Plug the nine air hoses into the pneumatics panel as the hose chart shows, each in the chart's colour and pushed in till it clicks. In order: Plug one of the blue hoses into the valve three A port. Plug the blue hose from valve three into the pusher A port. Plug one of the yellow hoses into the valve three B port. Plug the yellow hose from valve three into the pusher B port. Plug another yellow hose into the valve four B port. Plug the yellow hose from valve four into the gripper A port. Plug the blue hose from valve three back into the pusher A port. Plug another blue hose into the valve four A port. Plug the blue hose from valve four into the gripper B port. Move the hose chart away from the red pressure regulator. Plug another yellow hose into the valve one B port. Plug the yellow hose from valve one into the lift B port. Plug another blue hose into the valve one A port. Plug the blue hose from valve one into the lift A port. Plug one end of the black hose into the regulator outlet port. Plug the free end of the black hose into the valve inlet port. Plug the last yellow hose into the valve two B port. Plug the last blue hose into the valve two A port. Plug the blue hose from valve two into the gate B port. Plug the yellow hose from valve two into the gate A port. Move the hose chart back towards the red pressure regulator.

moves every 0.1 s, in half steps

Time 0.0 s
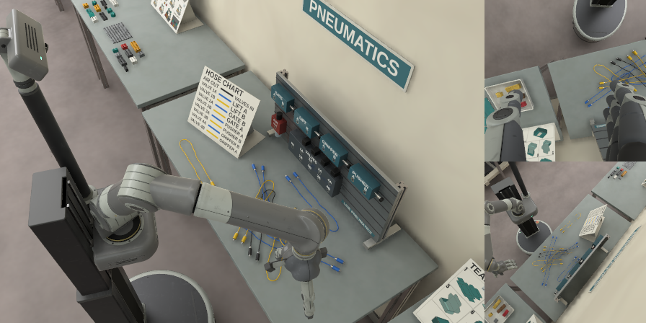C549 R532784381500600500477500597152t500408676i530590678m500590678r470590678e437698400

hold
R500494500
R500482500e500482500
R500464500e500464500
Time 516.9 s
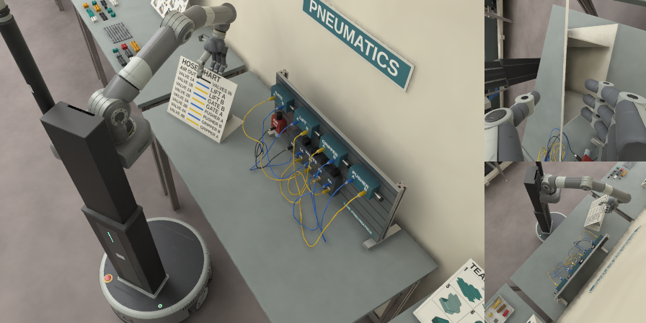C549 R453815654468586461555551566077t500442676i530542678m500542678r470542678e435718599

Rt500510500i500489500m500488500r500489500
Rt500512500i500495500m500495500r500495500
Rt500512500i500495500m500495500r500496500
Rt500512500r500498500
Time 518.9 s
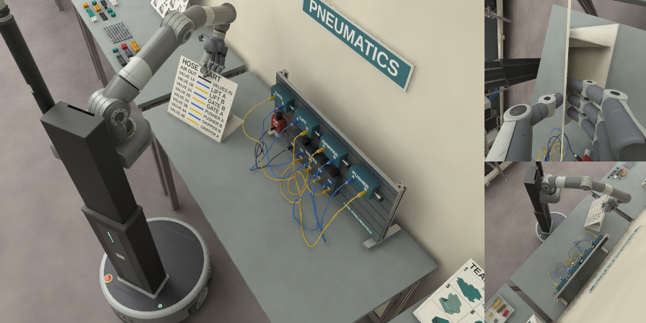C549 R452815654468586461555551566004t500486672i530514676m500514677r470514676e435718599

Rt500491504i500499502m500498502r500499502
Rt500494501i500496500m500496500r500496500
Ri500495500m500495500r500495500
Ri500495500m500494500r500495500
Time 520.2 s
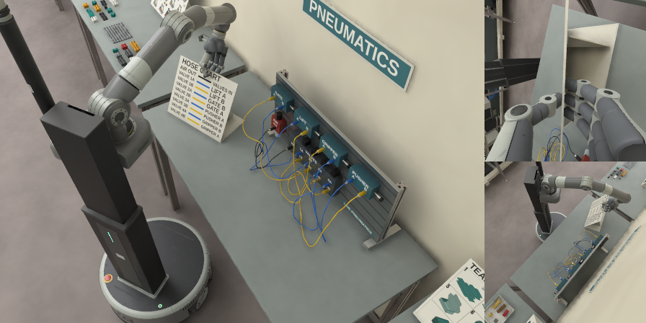C549 R453815655468586461555551566000t500486673i530506676m500506677r470506676e435718599

hold
hold
hold
hold
R500496500
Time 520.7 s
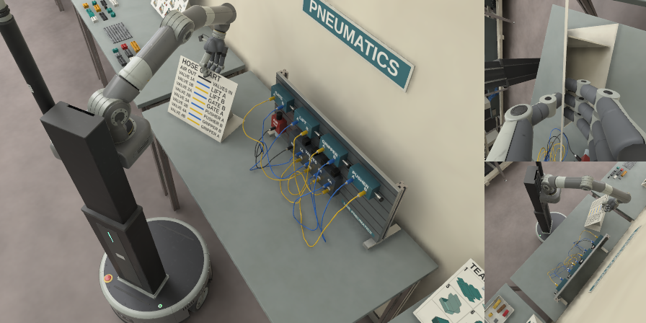C549 R453815655468586461555551566000t500486673i530506676m500506677r470506676e435718599

hold
hold
hold
R500482500
R500466500e500488492
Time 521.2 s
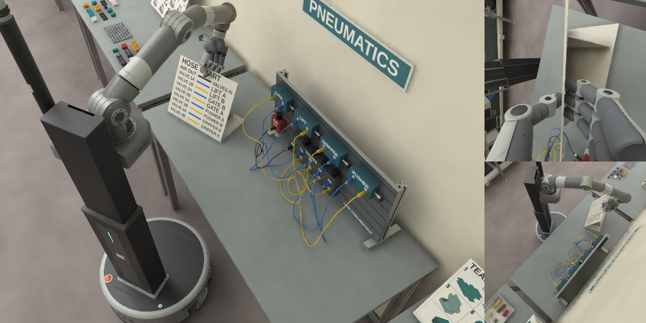C549 R453813655468586461555551566000t500486673i530506676m500506677r470506676e435717599

R498458499
R500462498
R500474500
hold
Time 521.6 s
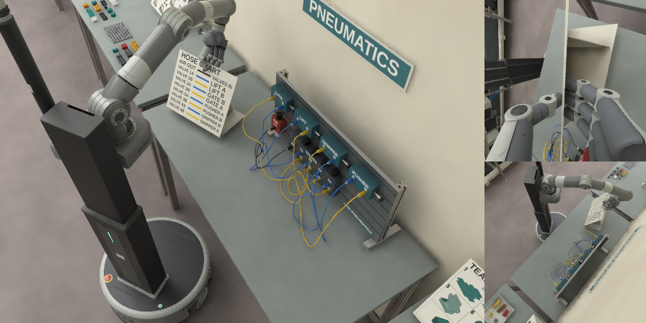C549 R453806655468586461555550567000t500486673i530506676m500506677r470506676e434714597

hold
hold
hold
hold
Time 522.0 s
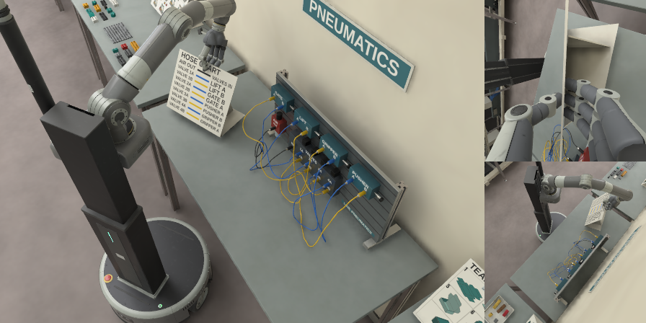C549 R453806655468586461555551566000t500486673i530506676m500506677r470506676e434714597

hold
R500500498
hold
hold
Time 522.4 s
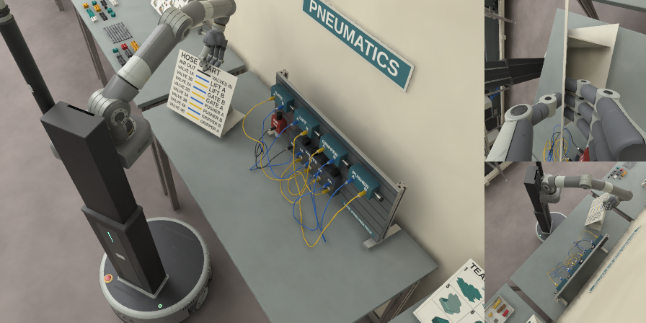C549 R453806654468586461555551566000t500486673i530506676m500506677r470506676e434714597

hold
R510500491498502500500
R524502478498504500500
R542504461500506502500
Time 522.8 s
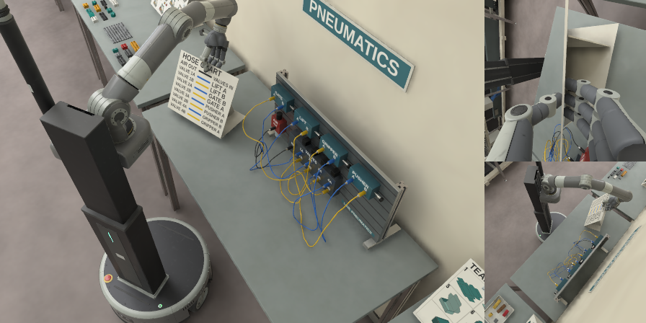C549 R455806652467586461556551565000t500486673i530506676m500506677r470506676e435714596

R555504448500508502500
R564504442500508500500
R562506442500508500500
R552510451498506500500
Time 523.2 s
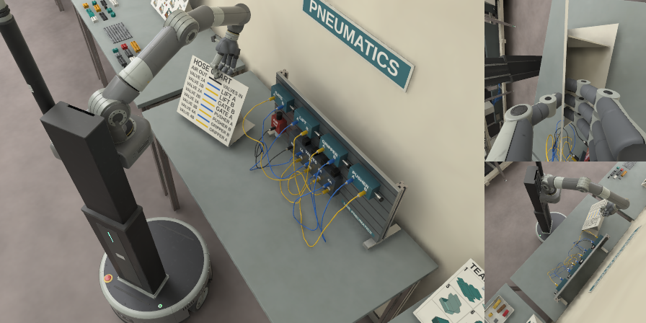C549 R468808640465586464560551562000t500486673i530506676m500506677r470506676e441712589

R542516459498504500500
R531522468
R523524474
R511522487e512512489
